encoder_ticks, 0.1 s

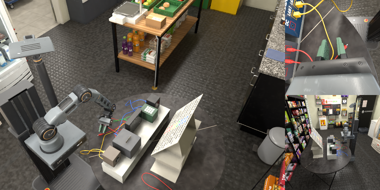R joints -80 62 90 -23 80 -9, 191 329 72, 26 -78 -57, -96 -29 -6, 25. Torso joints 520. Base. Camera 1055 -322 1535, -42 56 -72, 79 61 1
1135,2750,3077,1781,2960,1943,25,520,0,0,2048

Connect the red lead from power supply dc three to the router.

1154,2762,3050,1843,2990,1966,25,520,0,0,2048
